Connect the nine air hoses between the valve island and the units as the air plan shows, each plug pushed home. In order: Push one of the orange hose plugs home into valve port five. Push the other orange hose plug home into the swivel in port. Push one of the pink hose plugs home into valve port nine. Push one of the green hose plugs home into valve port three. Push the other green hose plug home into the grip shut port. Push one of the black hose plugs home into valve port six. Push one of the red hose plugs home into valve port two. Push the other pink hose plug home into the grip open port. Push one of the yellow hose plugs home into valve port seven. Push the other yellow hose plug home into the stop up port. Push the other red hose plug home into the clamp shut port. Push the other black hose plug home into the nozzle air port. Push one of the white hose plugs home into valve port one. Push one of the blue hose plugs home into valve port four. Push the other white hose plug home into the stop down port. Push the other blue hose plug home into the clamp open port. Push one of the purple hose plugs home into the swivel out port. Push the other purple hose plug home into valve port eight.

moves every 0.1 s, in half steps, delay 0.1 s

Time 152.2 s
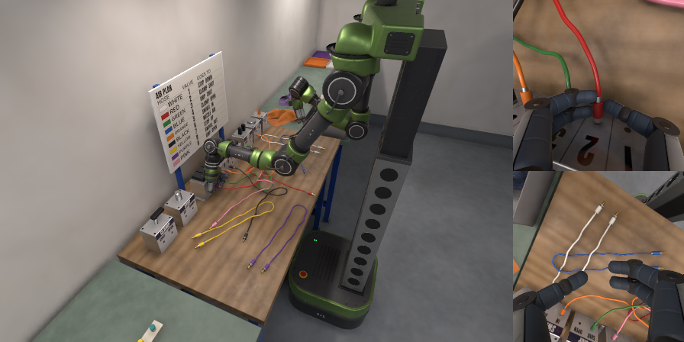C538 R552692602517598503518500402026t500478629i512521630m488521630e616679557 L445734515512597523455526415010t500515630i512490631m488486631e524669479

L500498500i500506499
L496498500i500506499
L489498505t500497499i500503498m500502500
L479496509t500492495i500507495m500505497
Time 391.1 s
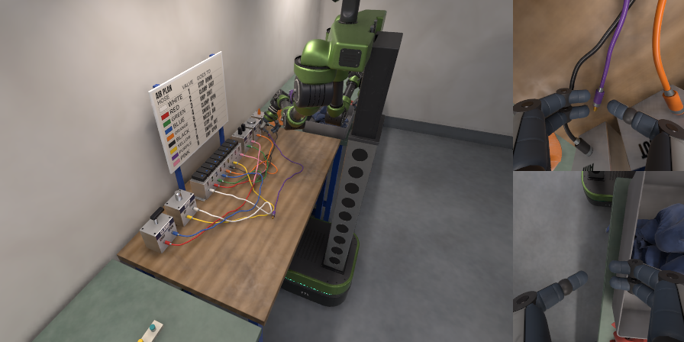C538 R662717669496599484403501526027t500478629i512521631m488521630e605695615 L513736643498600503407499462022t500520629i512481631m488482631e539668562

L500532500
L500530496
L501522496
hold
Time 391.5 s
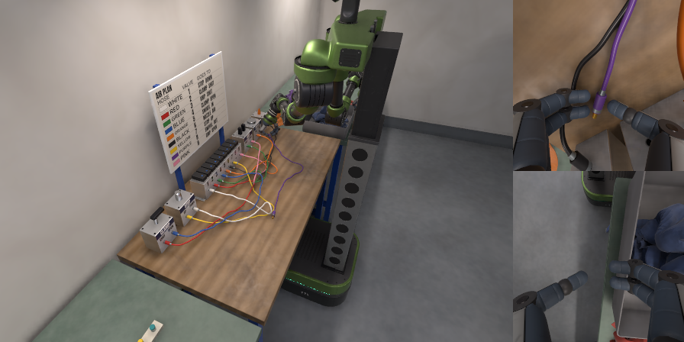C538 R662717669496599484403501526027t500478629i512521631m488521630e605695615 L513741644497600504407499462021t500520629i512481631m488482630e538665565

L503508494498502500500m500499500
hold
hold
Lm500499501
Lt500500501m500498502
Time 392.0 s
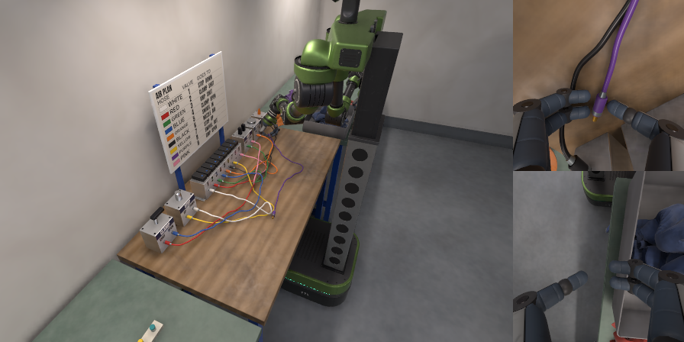C538 R662717669496599484403501526027t500478629i512521631m488521630e605695615 L513743644498600504407500462021t500520629i512481630m488482630e538664565

Lt500496500i500505500m500503501
L501504494t500496501m500504501
Lt500495500m500504500
L501504494t500496500i500505500m500504500
Lt500495500i500505500m500504500
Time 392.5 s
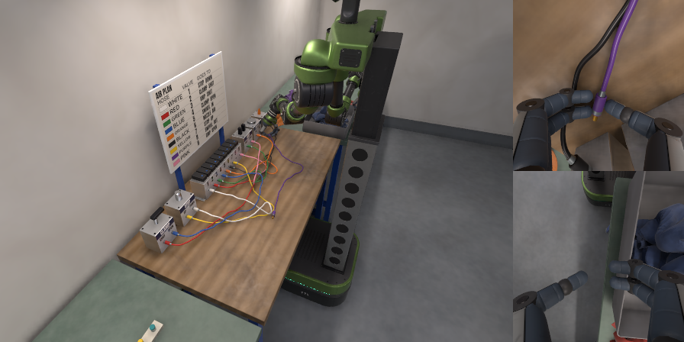C538 R662717669496599484403500526027t500478629i512521631m488521630e605695615 L513743644498600504407500462014t500516629i512485631m488485630e538664566

Lt500501500i500505500m500499500
Li500506499m500499500
Lt500496498i500503498m500503499
Lt500490495i500506496m500507498
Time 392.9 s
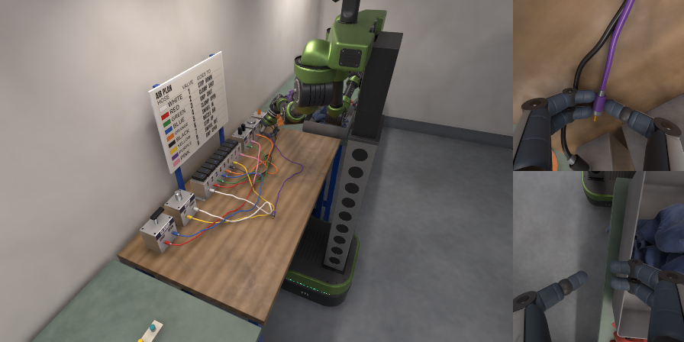C538 R662717669496599484403500526027t500478629i512521631m488521630e605695615 L513742644498600504407500463012t500516629i512488631m488486630e538664566

Lt500485491i500510494m500511495
Lt500485491i500511494m500511495
Lt500487491
L503496492498500502500
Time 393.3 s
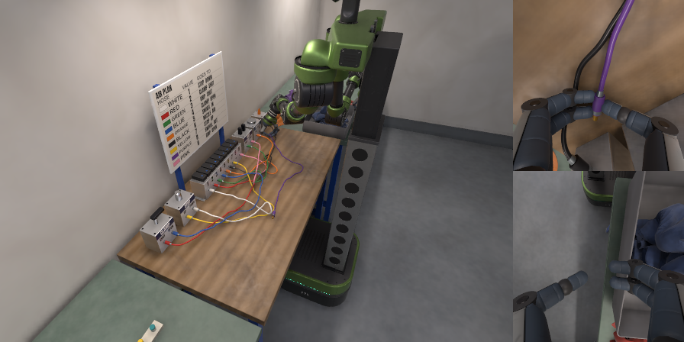C538 R662717669496599484403500526027t500478629i512521631m488521630e605695615 L513743644498600504407500463008t500512628i512488630m488487630e538664566

L505484489498498502500
L504464487500486498500
L502446484501470494500
L492440481504448487500
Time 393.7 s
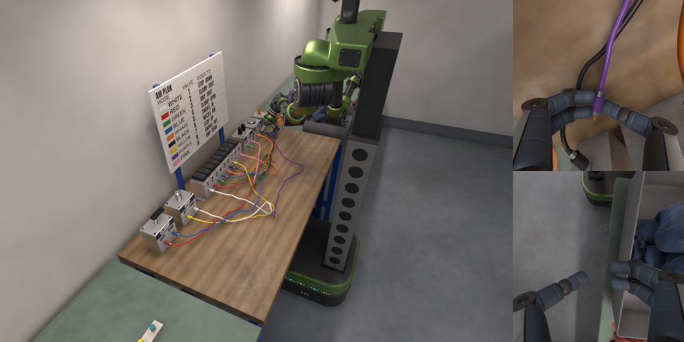C538 R662717669496599484403501526027t500478629i512521631m488521630e605695615 L513740643498600504409500459007t500511628i512488630m488487630e538665564

L479450476508430481500
L469466478511420478500
L464484482515418478500
L468496488514432482500
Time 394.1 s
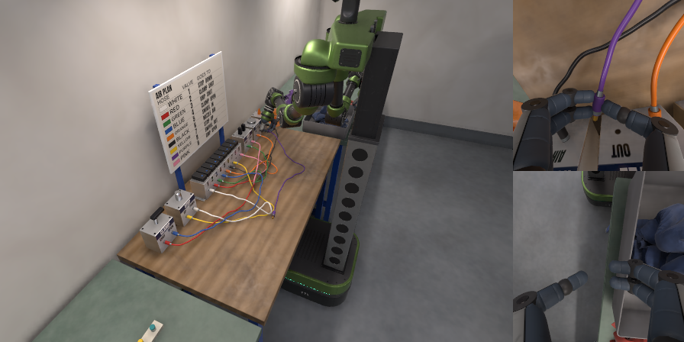C538 R662717669496599484403501526027t500478629i512521631m488521630e605695615 L510733640506599510430511429007t500511628i512488631m488487630e534667563

L477502491509450489500
L487504494503472494500
hold
hold
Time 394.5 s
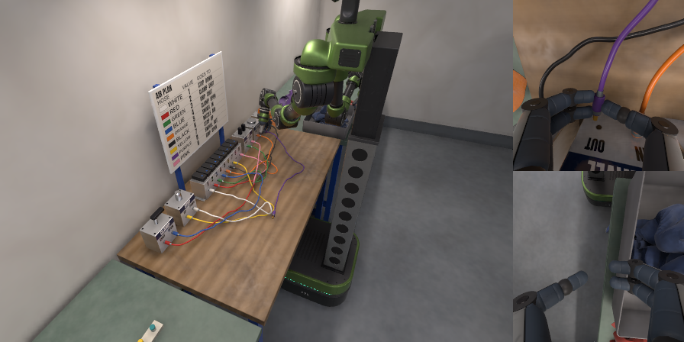C538 R662717669496599484403501526027t500478629i512521631m488521630e605695615 L507733640508598516452518414007t500511627i512488631m488487630e529667561

L500498498500498500500
hold
hold
hold
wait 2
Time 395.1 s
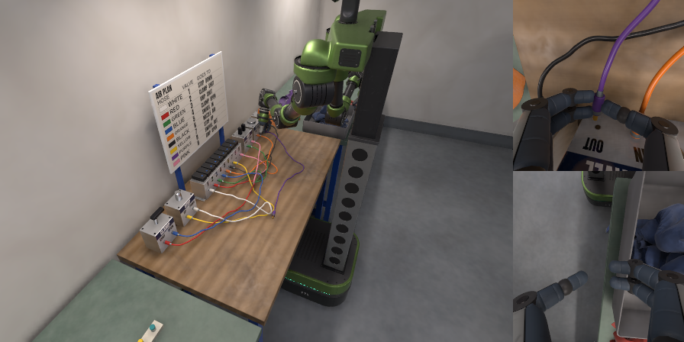C538 R662717669496599484403501526027t500478629i512521631m488521630e605695615 L507733640508598516454518413007t500511627i512488631m488487630e529667562

hold
hold
hold
hold
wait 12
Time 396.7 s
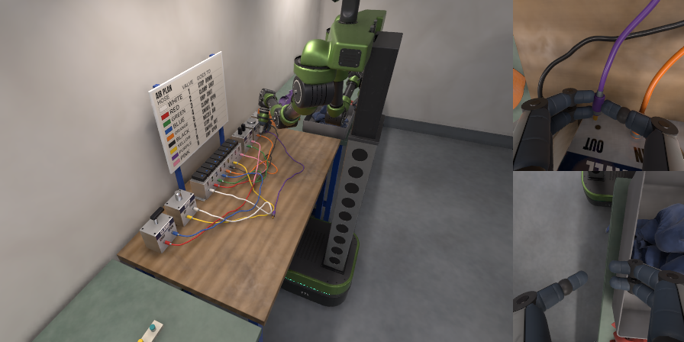C538 R662717669496599484403501526027t500478629i512521631m488521630e605695615 L507733640508598516454518413007t500511627i512488631m488487630e529667562

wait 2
L500496496503496506500
L500494496505490511500
L497492494508488515500
L497492492508486515500
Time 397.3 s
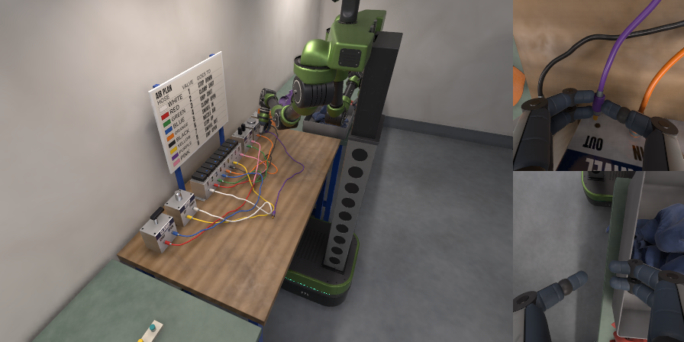C538 R662717669496599484403501526027t500478629i512521631m488521630e605695615 L506733640504598518455518412007t500511627i512488631m488487630e530668561

L497494494505490511500
L500496496
hold
hold
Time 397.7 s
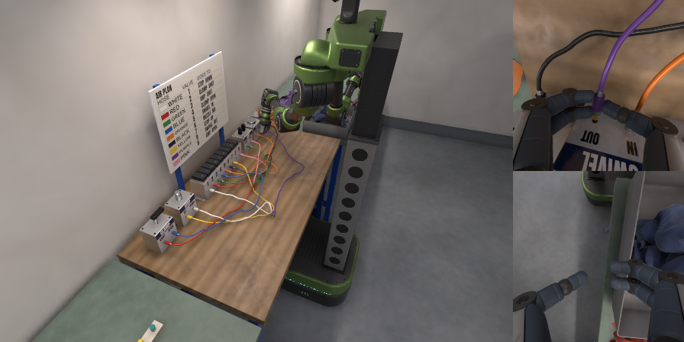C538 R662717669496599484403501526027t500478629i512521631m488521630e605695615 L506732639498598521459518411007t500511627i512488631m488487630e531670559

hold
hold
hold
hold
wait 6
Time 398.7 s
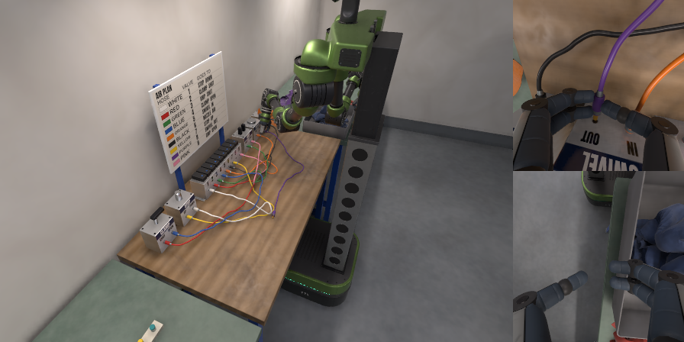C538 R662717669496599484403501526027t500478629i512521631m488521630e605695615 L506732639497598521459518411007t500511627i512488631m488487630e531670559

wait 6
Lt500489493i500512493m500511494
hold
hold
L498500500500498502500
L494502503500496502500
L492504503
L490504503502496502500
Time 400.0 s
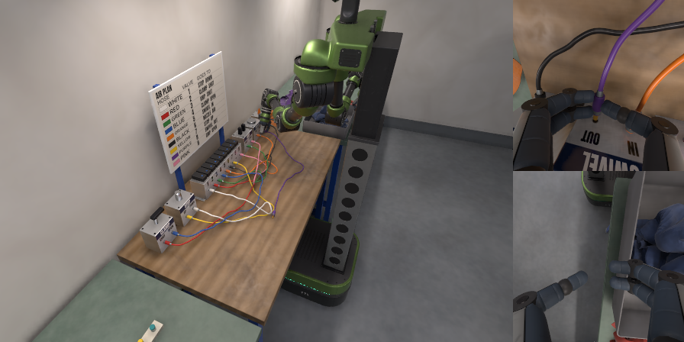C538 R662717669496599484403501526027t500478629i512521631m488521630e605695615 L505732640497598521460518410007t500511627i512488631m488487630e531670559

L490502503
L490500503
L494498501500500500500
L496500500
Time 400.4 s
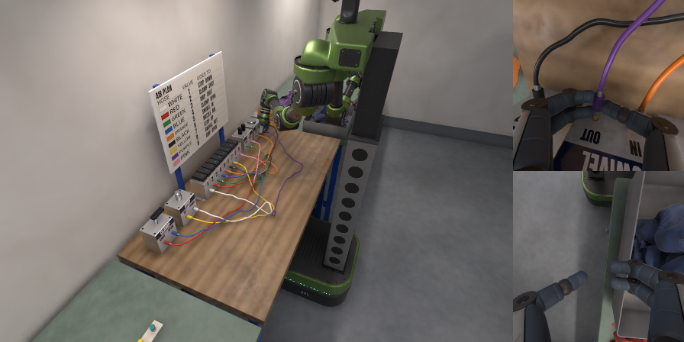C538 R662717669496599484403501526027t500478629i512521631m488521630e605695615 L503733641496598521461518410007t500511627i512488631m488487630e531669560

hold
L498500500
L496498500
L494498501
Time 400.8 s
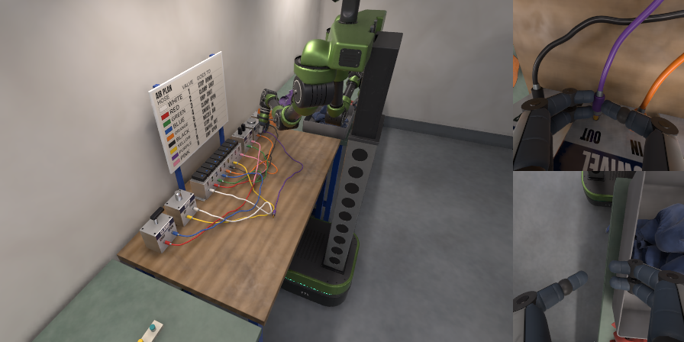C538 R662717669496599484403500526027t500478629i512521631m488521630e605695615 L503733641496598521461518410007t500511627i512488631m488487630e530668561

L494498501
hold
hold
hold
L494498501
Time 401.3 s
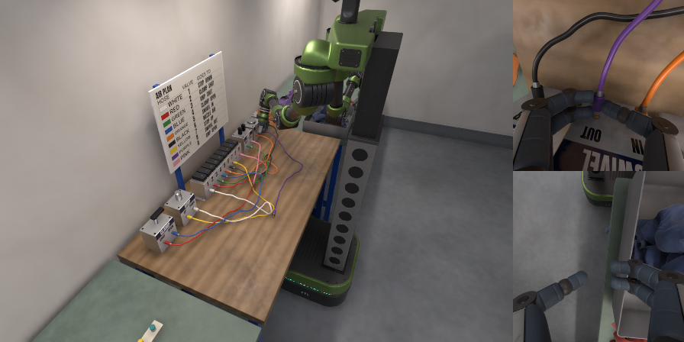C538 R662717669496599484403500526027t500478629i512521631m488521630e605695615 L503733641496598521461518410007t500511627i512488631m488487630e530668561

L488498503
hold
hold
hold
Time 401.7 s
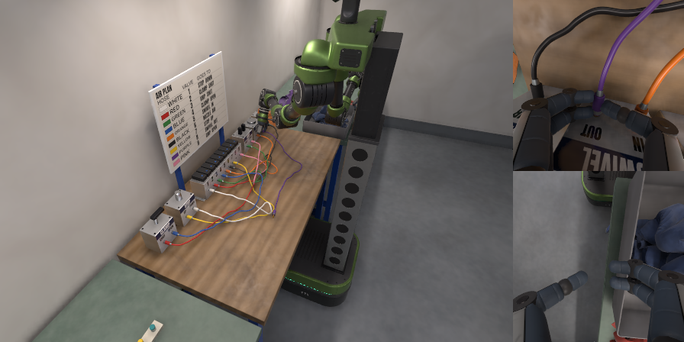C538 R662717669496599484403500526027t500478629i512521631m488521630e605695615 L502733642496598521461518410007t500511627i512488631m488487630e529667562

hold
L500498498t500494497i500506496m500506497
L503498496t500501500i500501500m500501500
L511500491t500501500i500499500m500499500
L517500488t500502500i500497500m500497500
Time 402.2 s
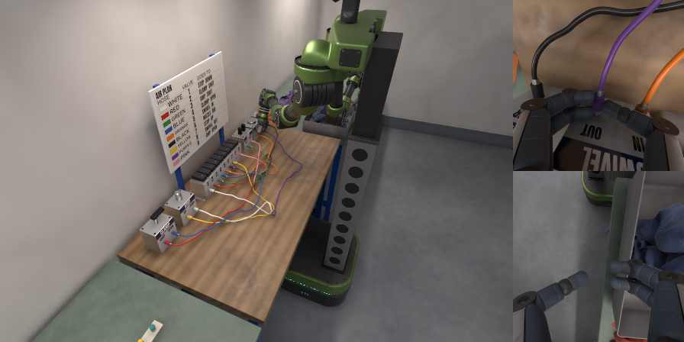C538 R662717669496599484403501526027t500478629i512521631m488521630e605695615 L502733642496598521461518410009t500513628i512487631m488487630e529667562

L519500488t500502500m500497500
hold
hold
Lt500501500i500499500
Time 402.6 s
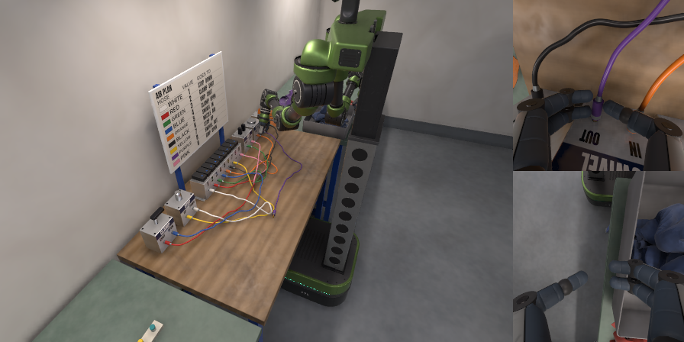C538 R662717669496599484403500526027t500478629i512521631m488521630e605695615 L504733640496598521461518410014t500515628i512484631m488484630e531669560

Lt500502501
Lt500502501
Lt500497501i500505499m500505500
Lt500496501
Li500505500
Lt500501500i500505500m500499500
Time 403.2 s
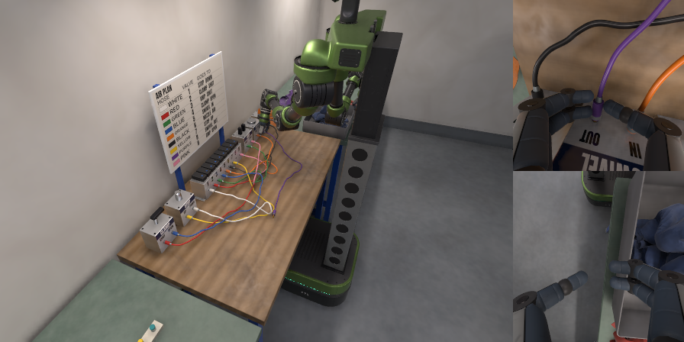C538 R662717669496599484403501526027t500478629i512521631m488521630e605695615 L504733640496598521461518410011t500514629i512487630m488486631e531669560

Lt500501500i500505501
Li500505500
Li500505500
L500500498i500506499
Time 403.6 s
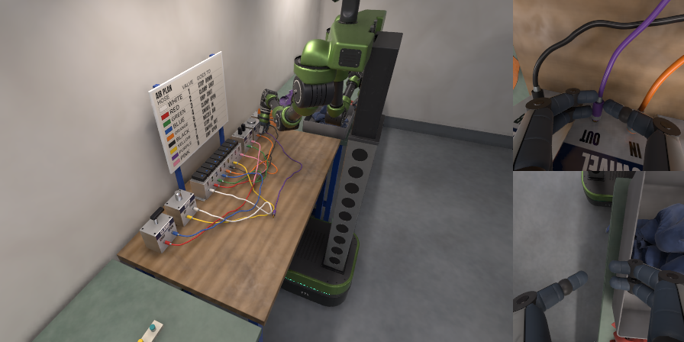C538 R662717669496599484403501526027t500478629i512521631m488521630e605695615 L504733640496598521461518410010t500515630i512491631m488485631e531669560

L494498501i500506499
L486496504i500506499
L477494507i500506499
L471494510t500494497i500505497m500504498
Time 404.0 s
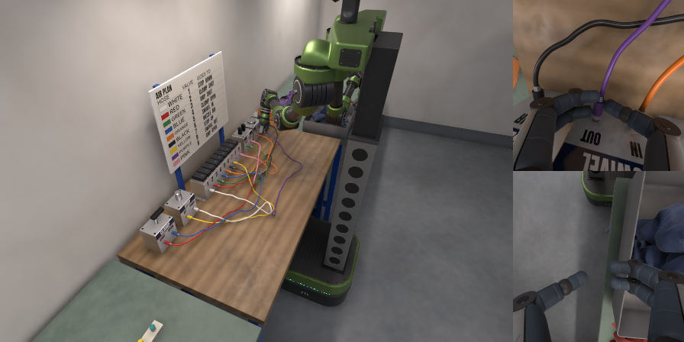C538 R662717669496599484403500526027t500478629i512521631m488521630e605695615 L504733641496598521461518410009t500515630i512494632m488485631e530668560

L467494510t500488493i500509494m500509496
Lt500484489i500512491m500511494
L482496504t500487491i500512492m500508496
L494498499t500488492
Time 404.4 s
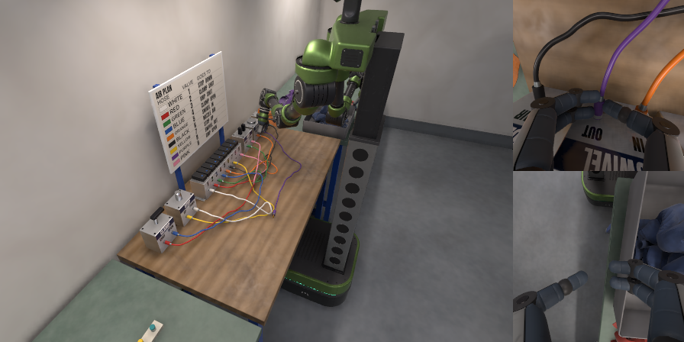C538 R662717669496599484403500526027t500478629i512521631m488521630e605695615 L502733641497598520460517410005t500513628i512494632m488488629e529666562

L499498494m500509496
L499498494t500488493i500513491m500509495
hold
hold
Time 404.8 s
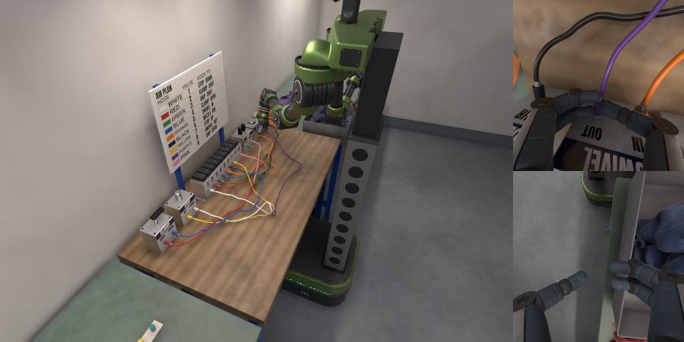C538 R662717669496599484403500526027t500478629i512521631m488521630e605695615 L502733641496598521461518410003t500510626i512494632m488488630e530668561

hold
L502498498
hold
hold
hold
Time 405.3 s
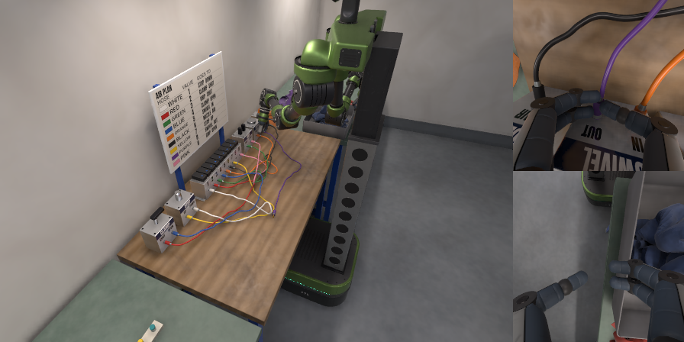C538 R662717669496599484403501526027t500478629i512521631m488521630e605695615 L502733641496598521461518410002t500510626i512494631m488487630e530668561

Lt500490494i500513492m500510494
Lt500493496i500508494m500507496
Lt500502500i500497497m500499498
Lt500510503i500487499m500493500
Lt500512503i500487499m500491500
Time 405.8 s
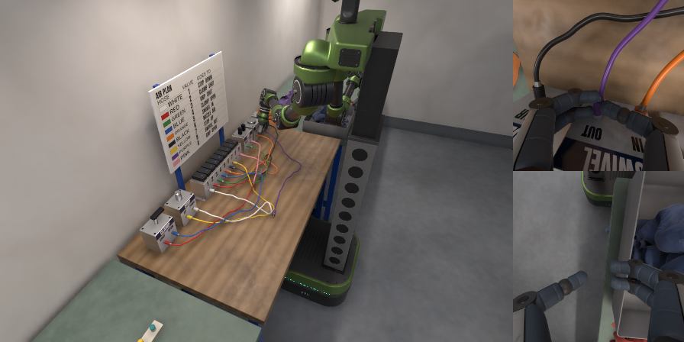C538 R662717669496599484403501526027t500478629i512521631m488521630e605695615 L503733641496598521461518410005t500511626i512492631m488487629e530668561

Lt500512504i500487500m500492502
Lt500506501i500493500m500496501
Lt500501500i500497500
hold
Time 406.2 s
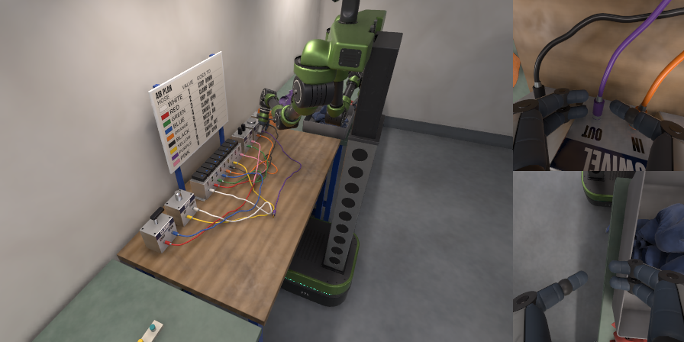C538 R662717669496599484403501526027t500478629i512521631m488521630e605695615 L503733641496598521461518410027t500523630i512479630m488479631e530668561

L501488494506504501500t500499500
L503474488515510504500
L501460472525516507500
L498450454531520510500
L490454417530522512500
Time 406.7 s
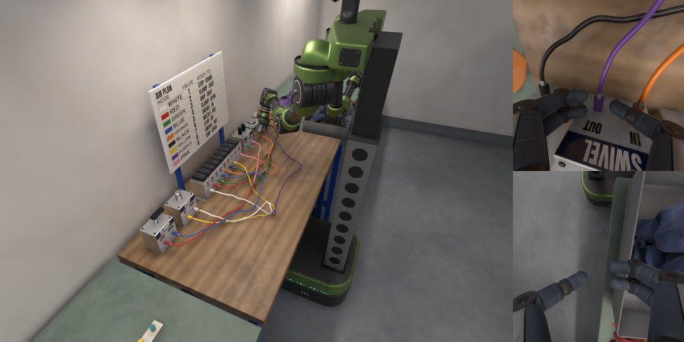C538 R662717669496599484403501526027t500478629i512521631m488521630e605695615 L503730640495596527457523413026t500522629i512479630m488479631e531673556

L481466379526520513500
L471480348520516512500
L467490329513510508500
L462494321507506507500
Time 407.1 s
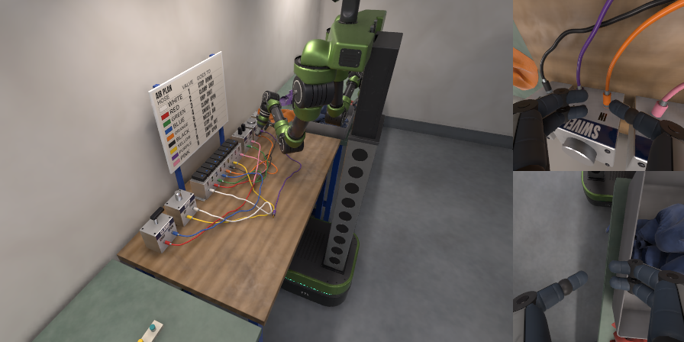C538 R662717669496599484403500526027t500478629i512521631m488521630e605695615 L500724625493590542446532422026t500522629i512479630m488479631e534688534

L459494318501502506500
L458496318497500504500
L458496318492500503500
L458498318488498501500
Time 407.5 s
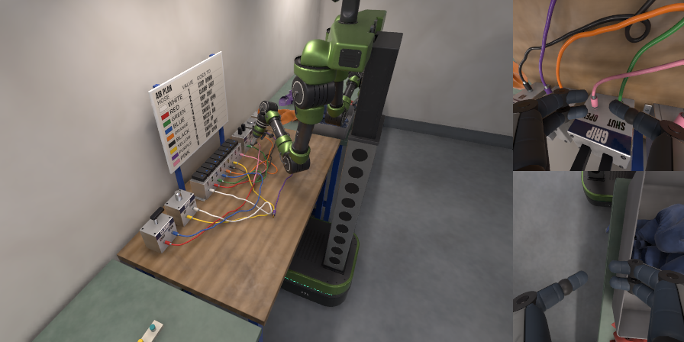C538 R662717669496599484403500526027t500478629i512521631m488521630e605694615 L494723597492589545443532425026t500522629i512479630m488479631e538696510

L458496318484496500500
L459496316480494498500
L461498315477492497500
L465498317477492495500
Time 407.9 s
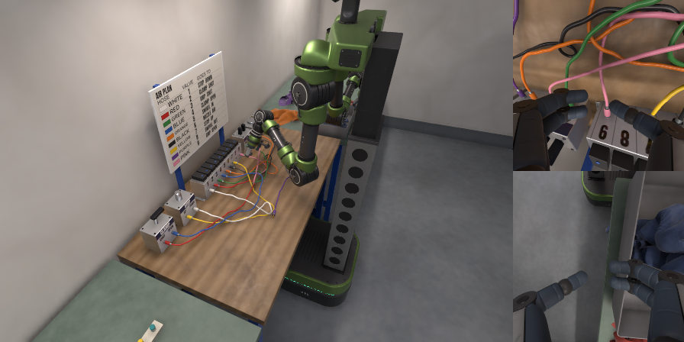C538 R662717669496599484403500526027t500478629i512521631m488521630e605694615 L487722568491592538444527422026t500522629i512479630m488479631e545698493

L468498321477492491500
L470498324476492489500
L473498330476492485500
L474500334478490483500
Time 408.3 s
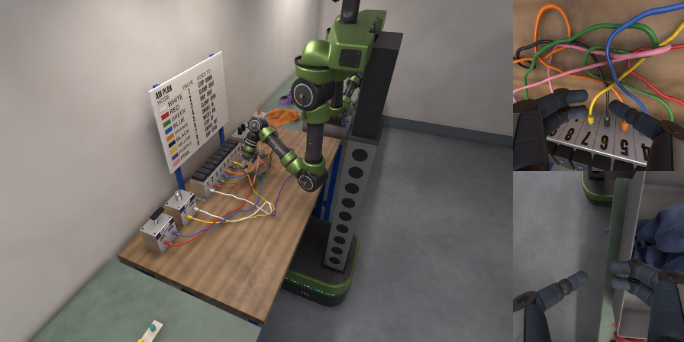C538 R662717669496599484403500526027t500478629i512521631m488521630e605694615 L481722540494596527448520417026t500522629i512479630m488479631e553697486

L472500336480490484500
L472500336480488486500
L470500338481488490500
L475498360485492494500
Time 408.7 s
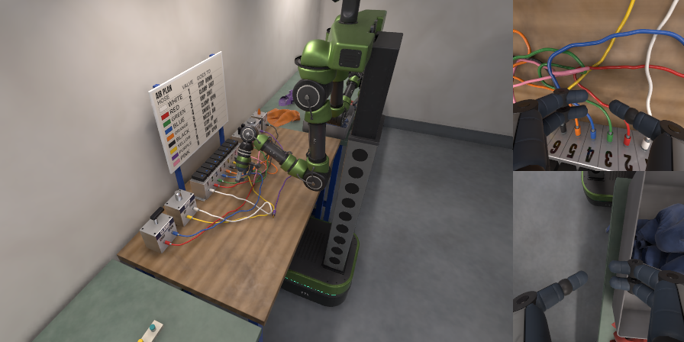C538 R662717669496599484403500526027t500478629i512521631m488521630e605694615 L477722514501599517454516413026t500522629i512479630m488479631e557697488

L478500388489496495500
L485500427
hold
L496500482
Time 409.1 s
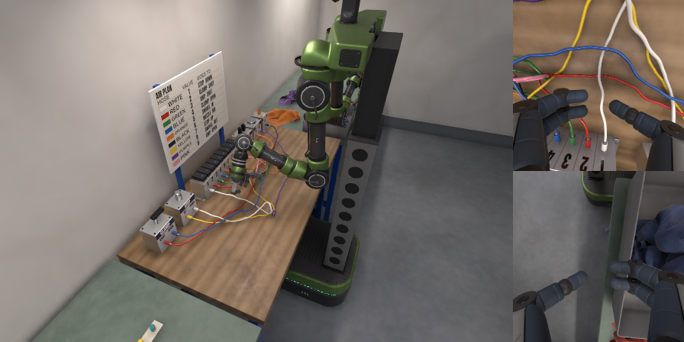C538 R662717669496599484403500526027t500478629i512521631m488521630e605694615 L474721495504599511457512410026t500522629i512479630m488479631e557697491

hold
hold
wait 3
L498502498
hold
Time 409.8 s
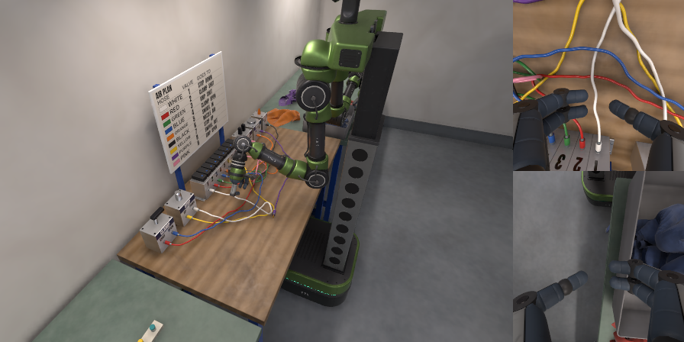C538 R662717669496599484403500526027t500478629i512521631m488521630e605694615 L473721493504599510457511410026t500522629i512479630m488479631e557697491

L498502498
hold
hold
B500503500
B500513500
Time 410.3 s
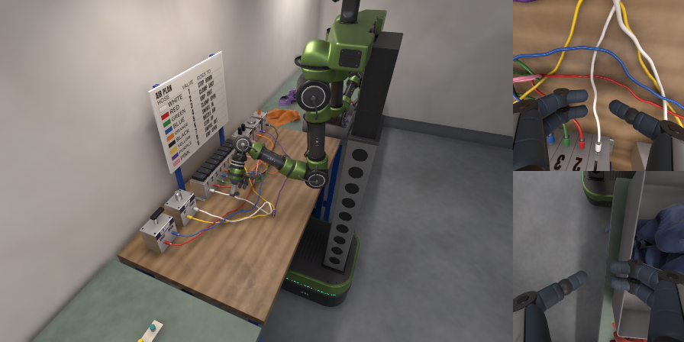C538 R662717669496599484403500526027t500478629i512521631m488521630e605694615 L473722493504599510457511410026t500522629i512479630m488479631e557697491

B501529500
B501543500
B500551501
B500551501
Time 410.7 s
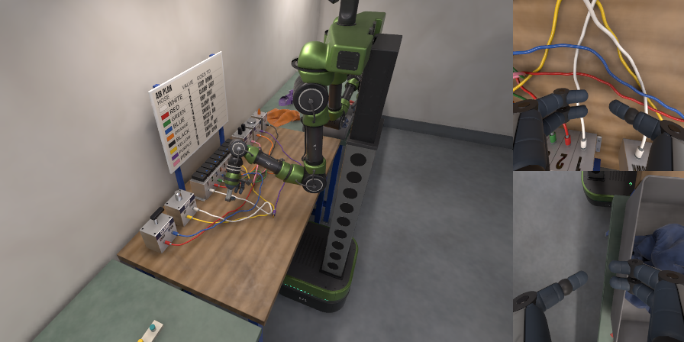C538 R656717658496599484403500526027t500478629i512521631m488521630e600695605 L467722482504599510457511410026t500522629i512479630m488479631e552697482

B500543500
L505496507498500500500 B500528500
hold
hold
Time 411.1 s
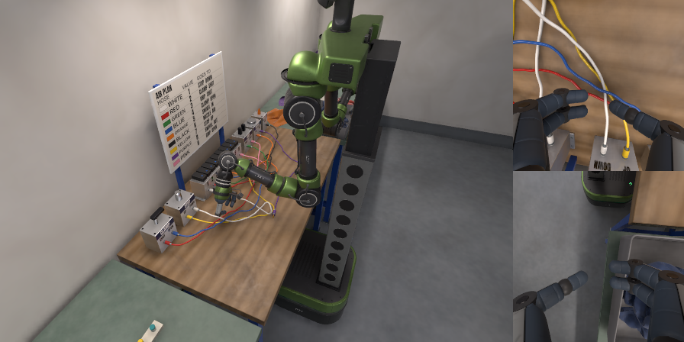C538 R648716642497599485403501525027t500478629i512521631m488521630e593694590 L460722465505599511457512410026t500522629i512479630m488479631e545697466

hold
hold
hold
hold
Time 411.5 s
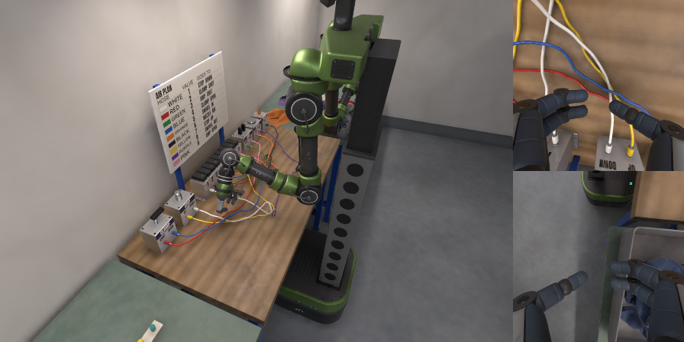C538 R650717645496599484403500525027t500478629i512521631m488521630e593694590 L461721468504599509457510410026t500522629i512479630m488479631e545697466

hold
hold
hold
hold
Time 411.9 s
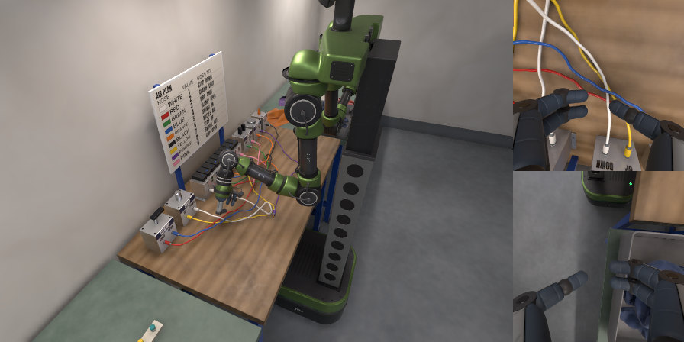C538 R649717644496599484403500525027t500478629i512521631m488521630e593694590 L461722467505599510457511410026t500522629i512479630m488479631e544697466

hold
hold
hold
R500494498 L500496498
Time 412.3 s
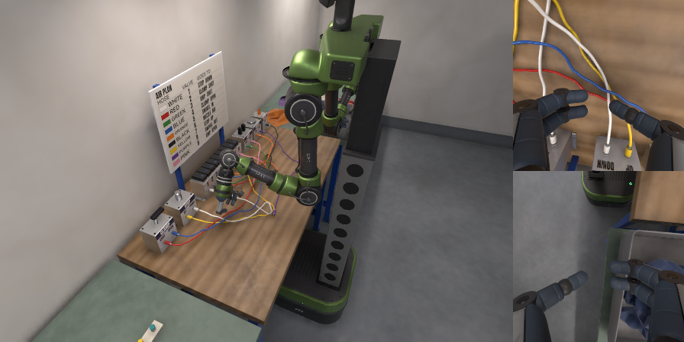C538 R649717644496599484403500525027t500478629i512521631m488521630e593694590 L461722467504599510457511410026t500522629i512479630m488479631e544697466

R500486498e500486500 L500486498e500486500
R500472498e500472500 L500472498e500472500
R502456498e500456500 L500458498e500456500
R502444498e500448502 L502444498e498448500
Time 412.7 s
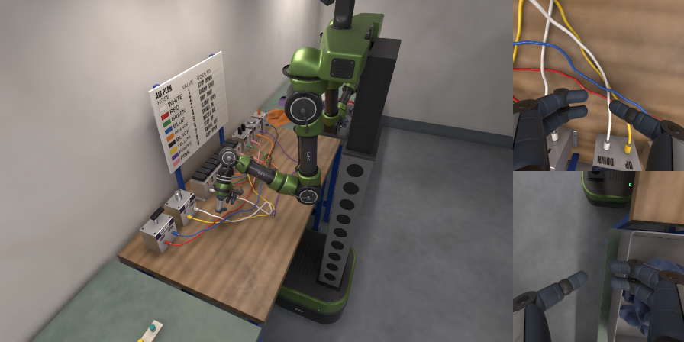C538 R649714644496599484403500525027t500478629i512521631m488521630e593693590 L461719467504599510457511410026t500522629i512479630m488479631e544696466

R502434498e502444504 L502434498e496446500
R500434498e502444504 L500434498e496444500
R500438498e500444502 L500440498e498444500
R500442498e500444500 L500444498e500444500
